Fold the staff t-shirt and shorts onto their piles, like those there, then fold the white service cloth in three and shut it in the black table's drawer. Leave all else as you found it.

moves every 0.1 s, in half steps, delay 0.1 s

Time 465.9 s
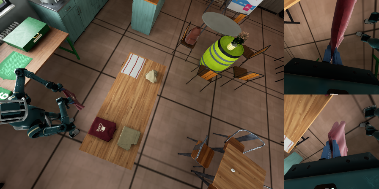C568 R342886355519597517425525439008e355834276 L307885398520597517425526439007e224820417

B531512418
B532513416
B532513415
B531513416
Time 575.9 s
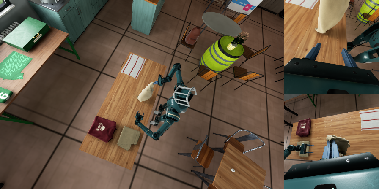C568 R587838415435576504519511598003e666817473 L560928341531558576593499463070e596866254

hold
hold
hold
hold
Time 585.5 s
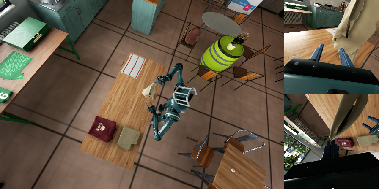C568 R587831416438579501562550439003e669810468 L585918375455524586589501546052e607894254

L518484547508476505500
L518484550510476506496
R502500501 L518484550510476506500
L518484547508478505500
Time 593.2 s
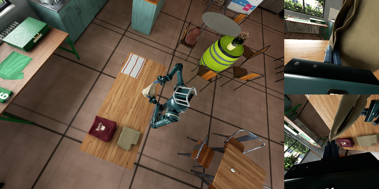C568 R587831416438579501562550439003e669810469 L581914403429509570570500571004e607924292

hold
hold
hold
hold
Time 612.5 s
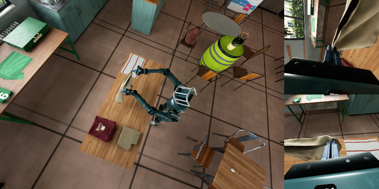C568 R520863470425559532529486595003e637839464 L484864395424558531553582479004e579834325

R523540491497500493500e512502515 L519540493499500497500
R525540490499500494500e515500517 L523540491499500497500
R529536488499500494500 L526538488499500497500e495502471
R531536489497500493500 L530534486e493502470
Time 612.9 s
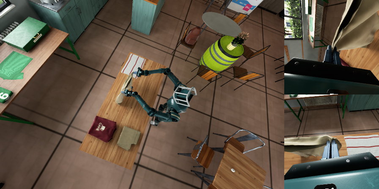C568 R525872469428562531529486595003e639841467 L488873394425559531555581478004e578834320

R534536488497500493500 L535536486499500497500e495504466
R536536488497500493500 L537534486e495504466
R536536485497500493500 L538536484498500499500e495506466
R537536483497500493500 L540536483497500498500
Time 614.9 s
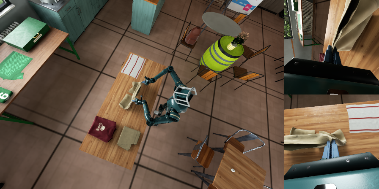C568 R563912453446581524526489596003e655849482 L527913377430566529561575476004e576845294

R532536487497500493500 L532536487
R532534487497500493500 L529534488498500499500
R520520491 L517520492
R507506497 L507506497
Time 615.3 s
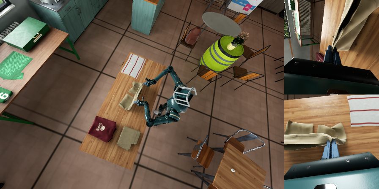C568 R570920450450584522526490596003e656852483 L533921375431567528562574475004e575849293

hold
hold
R513514494498500496500 L513514494
R528530489497500493500 L528530489499500497500
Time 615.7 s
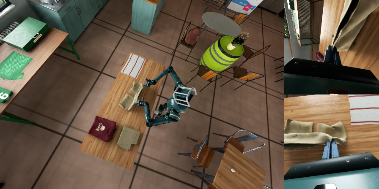C568 R571921450450584522526490596003e656852483 L534922374432567528562574475004e575849292

R535538486498500492500 L535538486
R533536485497498493500 L535538486499500497500e498516499
R533536485497498493500 L533538485
R534536488497500493500 L535536486499500497500e500528493
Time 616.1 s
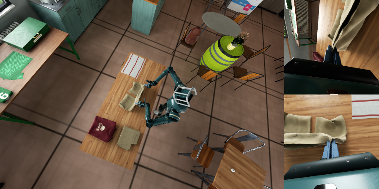C568 R577928447455587520525491596003e657855484 L541929372433569527564573474004e575853292

R532534487497500493500e500508500 L533536485e502542485
R533534485498500492500 L533536485e500540488
R533534485498500492500 L532534487498500499500e502530494
R532536487497500493500 L533536485e501524498
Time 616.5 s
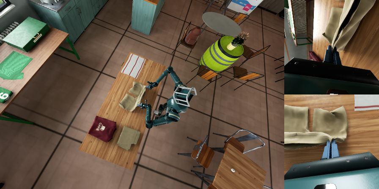C568 R584936444459590518524491597003e657857484 L548937369434570527565572474004e575861289

R532538487497500493500 L533538485499500497500
R532538487495500492500 L532538487499500497500
R535540486496500491500 L532538487
R534538488498500492500 L532538487499500497500e506538494
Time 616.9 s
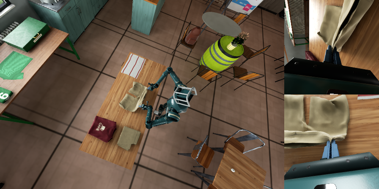C568 R591944441464592516524493597003e658861484 L555945366435571527566570473004e575866289

R532538487497500493500 L533538485e510546488
R532538487497500493500 L531538484
R532538487498500492500 L532538487498500499500
R532538487496500491500 L531540489
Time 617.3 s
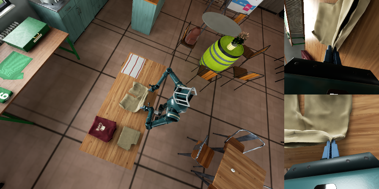C568 R598952438470594514524493597003e658865484 L562953363436572526567570473004e577875287

R531538489495500492500 L531538489499500497500
R532536487495500492500 L532536487e512534493
R533536485498500492500 L533536485499500497500e517542487
R533536485498498492500 L533536485
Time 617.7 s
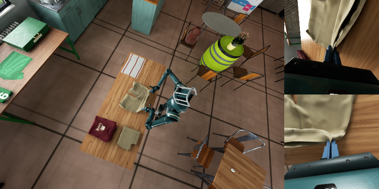C568 R605961435475596511523495597003e658869484 L569962360437573526568568473004e579881287

R534534488497498493500 L533534485498500499500
R535532486495500492500 L535532486498500499500
R537532486495500492500 L536532485499500497500
R536530485497500493500 L536530485499500497500
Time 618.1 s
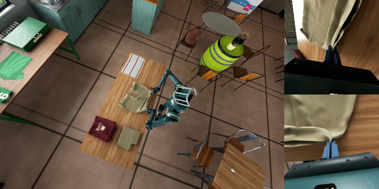C568 R613968432481598509523496597003e658874483 L576969357437574525569567472004e581889286

R538528484497500493500 L537530486499500497500e516530494
R538528484497500493500 L540530485499500497500e522536488
R541528484497500493500 L538528484e521532490
R542526482497500493500 L538526484499500497500
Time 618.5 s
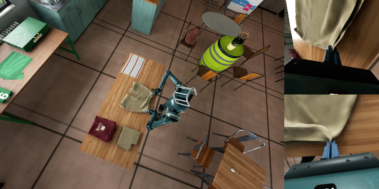C568 R621975429486599507523497597003e658878482 L585976354439575525570566472004e585895285

R536522485499500494500 L535524486
R529520488499500494500 L529520488498500499500
R521514490 L520514491498500499500
R516510494499500497500 L513510494
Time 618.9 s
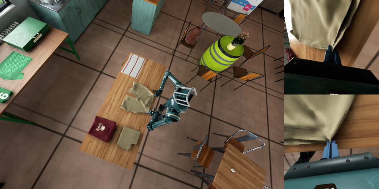C568 R629980426490599505522497597003e659882482 L592981351440576524571565472004e588900284

L509504496
R503502499
hold
hold
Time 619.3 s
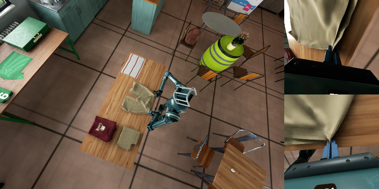C568 R631981425492600505523497597003e659884481 L594982350440576524571565471004e589902284

L500500493499500494500
L499498487498500492508
L500496488498500492500
L503494492497500493518
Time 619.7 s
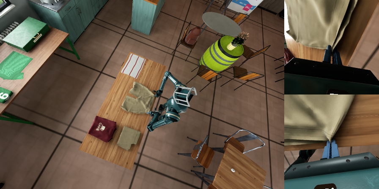C568 R631981425492600505523497597003e659884481 L594982348443579523573562471011e589900283

L502492494498500496500
L502492494498500496505
L501494487499500494500
L501496479499500494500
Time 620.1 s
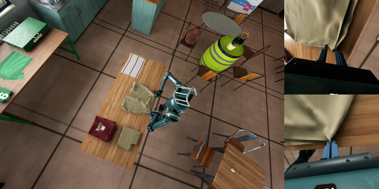C568 R631981425492600505522497597003e659884481 L594980347446581522575558470025e588898281

L500498474497500493500
L500496474497500493503
L501496472498500496500e513488465
L500494474499500494504e516490463
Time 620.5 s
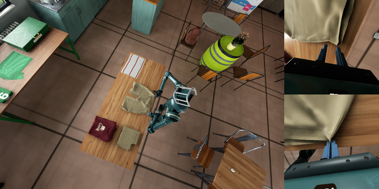C568 R631981425492600505523497597003e659884481 L594979341450584521578554469028e589894276

L496482481500494493500
L490466489502490489509
L482448491502484485500
L476436489503478481509
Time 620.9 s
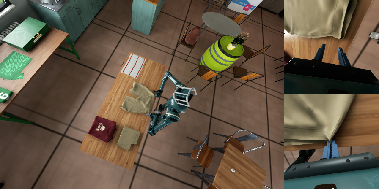C568 R631981425492600505523497597003e659884481 L593974337455587518583549473041e591890269

L475436491504476479500
L473442494506476480500
L469450500505474484500
L466458502506470487503
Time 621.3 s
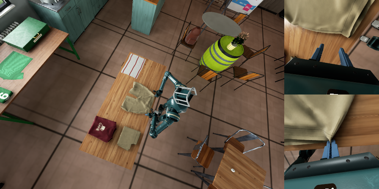C568 R631981425492600505523497597003e659884481 L587961336465593514593537491050e592879261

L462464504506470490500
L459466505505470492500e494476498
L458464506505470492500e491474504
L454464509505470492503
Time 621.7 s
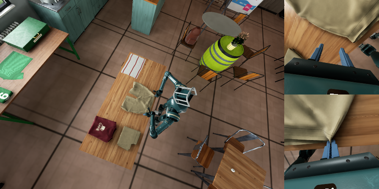C568 R631981425492600505523497597003e659884481 L579953336469595511595529514053e591874260

L451468509505470492500
L450470511507470493500
L446470513507470493500
L443472516506470490504
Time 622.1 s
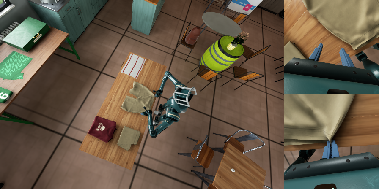C568 R631981425492600505522497597003e659884481 L568945339473596509591522536056e589870262

L440474519506470490500
L438476520505470492500
L435478520507470493500
L434482522507468493503
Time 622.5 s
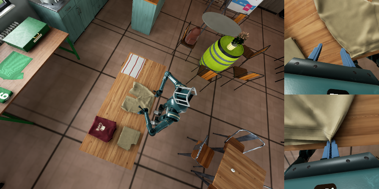C568 R631981425492600505523497597003e659884481 L555940343478597508581513557060e586869267

L430486524505470492500e475496543
L428486528505470492500e474496548
L424488530507470493500e476496549
L424492530507470493503
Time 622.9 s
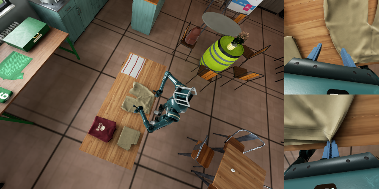C568 R631981425492600505523497597003e659883481 L540937348483598508566505575063e581868275

L436496526506476494500
L456498517503484495500
L476500508501492498500
hold
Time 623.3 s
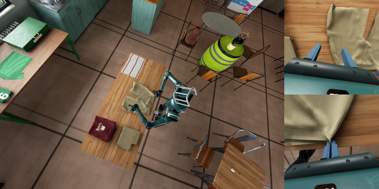C568 R631981425492600505522497597003e659884481 L527936353487599509553499585066e576869286

hold
hold
hold
R500498500 L500504500
Re498498503 L500508500e500506500
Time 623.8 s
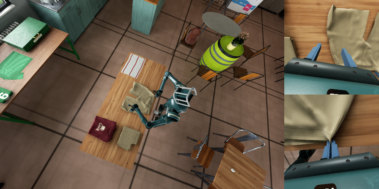C568 R631981425492600505523497597003e659884481 L527936353486599509553500585066e576869287

Re498500503 L500512500e500512500
Re501504506 L500516500e501518498
Re503508507 L500520500e501522498
Re505510508 L500526500e501526498
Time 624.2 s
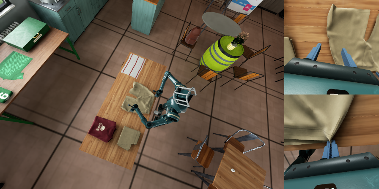C568 R631981425492600505523497597003e659884482 L527938353486599509553500585066e576871287

Re505510508 L500528500e500528500
Re505510508 L500530500e500530500
Re505512508 L500534500e500532500
R500498500e505512508 L500536500e500532500
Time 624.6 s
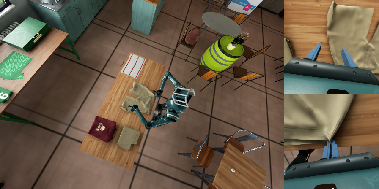C568 R631981425492600505522497597003e660886483 L527945353486599509553500585066e576877287

Re506514509 L500540500e500536500
Re506514509 L500540500e500538500
Re507514507 L500540500e498540499
Re507516507 L500538500e500538500
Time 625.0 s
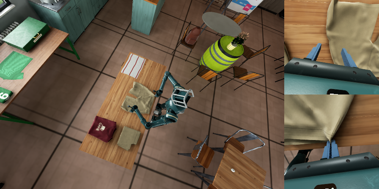C568 R631981425491600505523497597003e661890485 L527953353486599509553500585066e576885287

Re506514506 L500534500e500534500
Re506514506 L500534500e500534500
Re506514506 L500536500e500536500
Re507516504 L500536500e498536499
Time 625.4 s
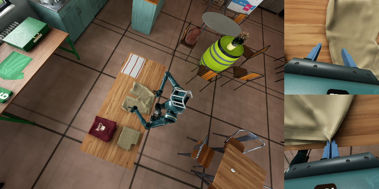C568 R631981425491600505523497597003e663893486 L527960353486599509553500585066e576893287

Re508518505 L500538500e501540498
Re508516505 L500536500e501536498
Re507512504 L500536500e500534500
R500502500e507514504 L500536500e500536500
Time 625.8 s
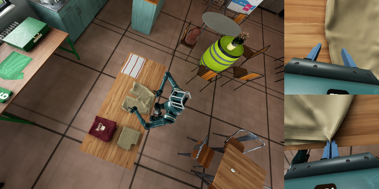C568 R631980425491600505523497597003e664896487 L527969353486599509553500585066e576901287

Re508516503 L500536500e500536500
Re508516503 L500534500e501534498
Re508516503 L500532500e501534498
Re508516503 L500530500e501532498
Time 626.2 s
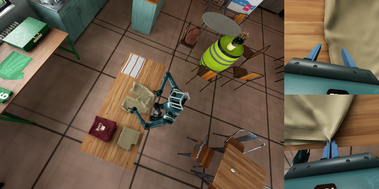C568 R631981425491600505522497597003e666900488 L527977353486599509553500585066e576909287

Re508514503 L500528500e499530497
Re508514503 L500524500e499528497
R500502500 L500518500e501526498
Re505510503 L500514500e501516498
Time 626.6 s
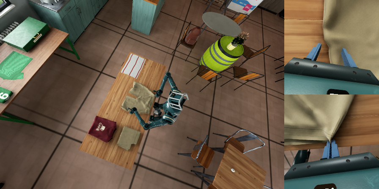C568 R631981425491600505522497597003e668903488 L527983353486599509553500585066e576916287

L500512500e500508500
L500510500
hold
hold
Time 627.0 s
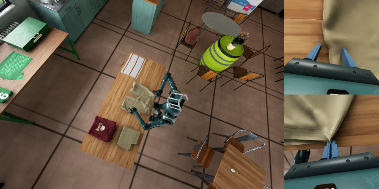C568 R631981425492600505522497597003e668905488 L527985353486599510553499585066e576918287

L500504500
L500488500501498503500
L500466504501496506500
L498440511503496507500
L496426517503496507500
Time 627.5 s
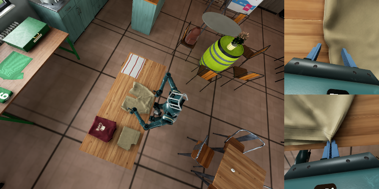C568 R631981425492600505523497597003e668905488 L527982354484598510552500585066e576917286

L494430520504494509500
L493440526504494509503
L495446535505494508500
L498448541505494508495
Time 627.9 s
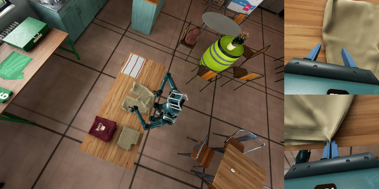C568 R631981425492600505523497597003e668905488 L526967358478597512549500587069e576912286

L498450548504494509500e492476531
L500454557504494509500e491472540
L500456567503494507500
L500462574503494507500
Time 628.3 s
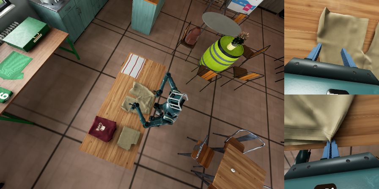C568 R631981425492600505522497597003e668904488 L525956368471595514544501590064e574907293

L501464584504494509500
L501468588504494509500
L504472595505496508503
L504480595505496508500e506486587
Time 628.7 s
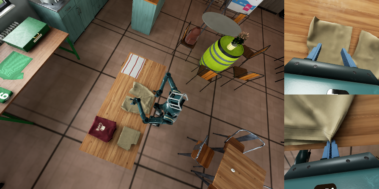C568 R631981425492600505523497597003e668905488 L526949384466593514541501591064e573903309

L504488583505496508500e510488573
L504492562503496507495
L501496532
L501500510
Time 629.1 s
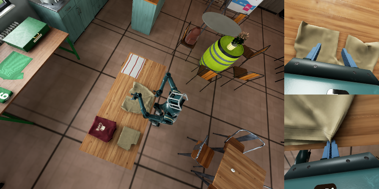C568 R631981425492600505523497597003e668905489 L527944404460590516537501593066e575901325

hold
hold
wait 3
R499500497 B500499500
R499500494 B500498500
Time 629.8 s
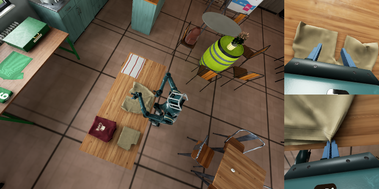C568 R631981425492600505523497597003e668905489 L527944405460590516537500593062e575901326

R497500493 B500497500
R496500491 B500496500
R496500488 B501494500
R496500488 B501493500
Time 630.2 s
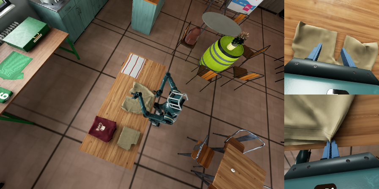C568 R631981424492600505523497597003e666905489 L527944406460590516537500593062e575901327

R494500487 B501492500
R495500482 B500491499
R494500480 B500490499
R494500480 B501490500
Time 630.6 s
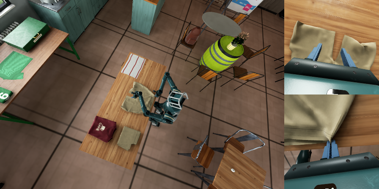C568 R631981424492600505523497597003e663905490 L528944409460590516537500593062e576901331

R492500479 B501489500
R492500476 B501487500
R493500474 B501486500
R493500474e468498480 B501486500
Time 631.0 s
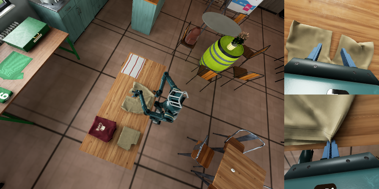C568 R631981424492600505523497597003e659905492 L530944414460590516537500593062e578901335

R489500472e468498480 B501486499
R490500470e468498480 B501485499
R490500470e467498477 B501484500
R489500469 B501484500
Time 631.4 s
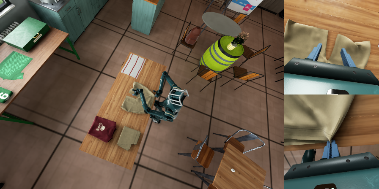C568 R631981424492600505523497597003e654905493 L532944420460590516537500593062e580901342

R490500467 B502484500
R490500467 B502484499
R490500467 B501483499
R490500467 B501483500
